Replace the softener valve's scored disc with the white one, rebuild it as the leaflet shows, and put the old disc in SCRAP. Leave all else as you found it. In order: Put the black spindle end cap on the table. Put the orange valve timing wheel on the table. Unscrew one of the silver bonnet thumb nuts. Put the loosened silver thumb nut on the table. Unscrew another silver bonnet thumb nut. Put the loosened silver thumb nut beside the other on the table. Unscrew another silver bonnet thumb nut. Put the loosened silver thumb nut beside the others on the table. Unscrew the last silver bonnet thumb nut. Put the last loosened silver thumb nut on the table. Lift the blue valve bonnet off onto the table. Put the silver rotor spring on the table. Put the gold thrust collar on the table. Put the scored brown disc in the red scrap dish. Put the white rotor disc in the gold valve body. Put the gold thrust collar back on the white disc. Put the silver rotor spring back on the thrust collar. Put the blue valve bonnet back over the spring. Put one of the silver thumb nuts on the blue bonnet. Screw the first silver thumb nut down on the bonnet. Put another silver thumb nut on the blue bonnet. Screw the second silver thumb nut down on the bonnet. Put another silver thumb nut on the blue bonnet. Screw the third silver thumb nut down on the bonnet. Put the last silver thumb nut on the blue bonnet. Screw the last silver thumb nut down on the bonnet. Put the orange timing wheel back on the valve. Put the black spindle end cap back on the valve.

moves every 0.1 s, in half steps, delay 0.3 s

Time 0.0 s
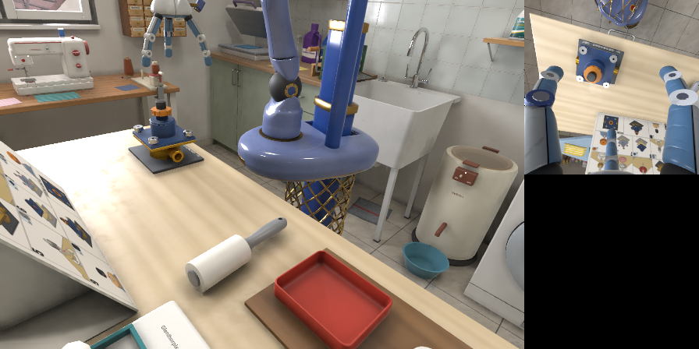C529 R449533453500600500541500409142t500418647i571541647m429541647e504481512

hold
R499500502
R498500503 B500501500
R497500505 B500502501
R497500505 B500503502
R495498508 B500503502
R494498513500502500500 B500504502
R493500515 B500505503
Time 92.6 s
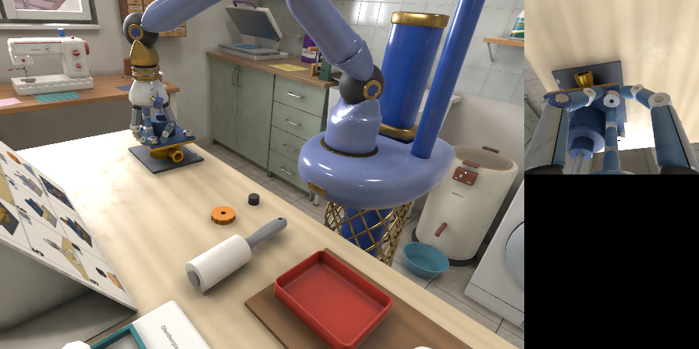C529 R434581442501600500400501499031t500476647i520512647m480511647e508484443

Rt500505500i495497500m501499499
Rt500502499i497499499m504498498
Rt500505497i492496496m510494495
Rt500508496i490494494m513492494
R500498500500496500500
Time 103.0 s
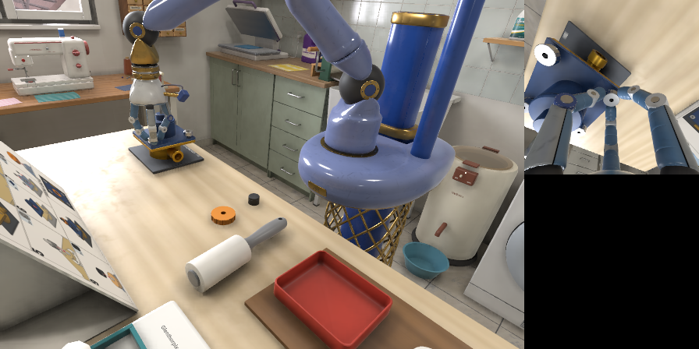C529 R434580442500600500434500425025t500480647i518510646m481510647e508483449

hold
hold
R500500500500518500500
R500502500500560500500
R500502500500596500500
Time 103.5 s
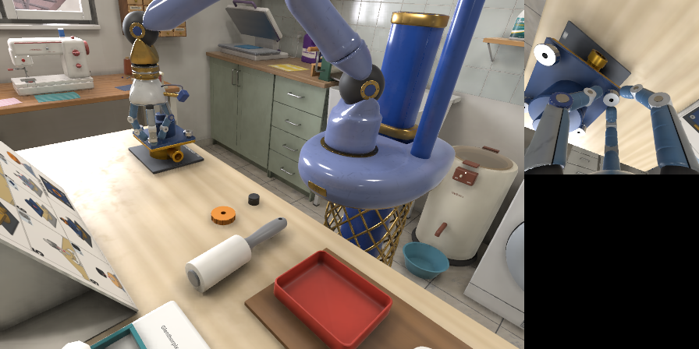C529 R434580442501600500433500425031t500476647i520511646m479511647e508483449

R501502498500608500500
R500500500500594500500
R500500500500552500500
R500500500500516500500
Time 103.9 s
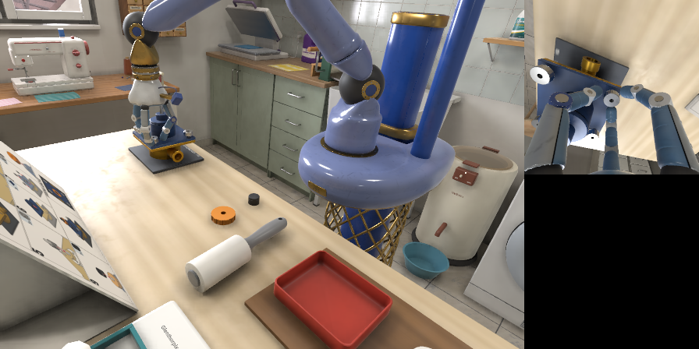C529 R434581442501600500406500466032t500476647i521511646m479511647e508483445

hold
hold
Rt500505500i496498500m504498500
Rt500506500m505498500
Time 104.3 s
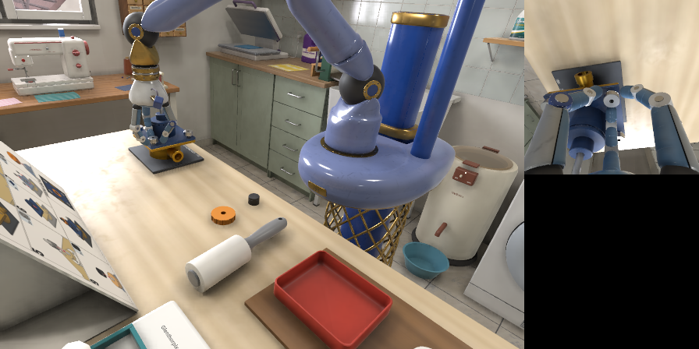C529 R434581442501600500400501499032t500476647i521511646m479511647e508484444

Rt500506500i496498500m505498500
Rt500506500i496498500m505498500
Rt500501500i496498500m501500500
Rt500503499i499499500m502498499
Rt500507496i493496496m508495495
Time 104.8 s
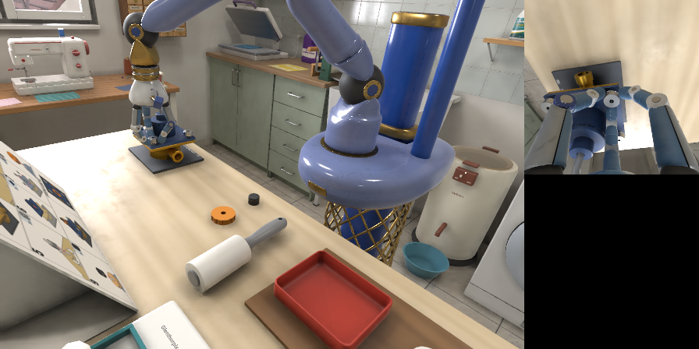C529 R434581442501600500400501499022t500482647i517509647m483510647e508484444

Rt500511495i489494494m513492493
R500500500500482500500m512493494
R500498500500440500500
R500496500500404500500t500509496i491493495
R500496500500392500500t500510495i490492494m513493493
R498496499500406500500t500512495i488491493m515493493
